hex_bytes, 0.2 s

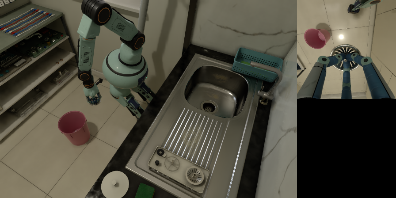R -355 978 799, 1 100 0, 43 0 -90, 1, tips 0 -11 145, 6 3 145, -6 4 144. Base. Camera 1714, -1 77 64, 100 1 0

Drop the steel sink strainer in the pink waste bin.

6936AB984803801891FF1800800800800800800800800800800800800
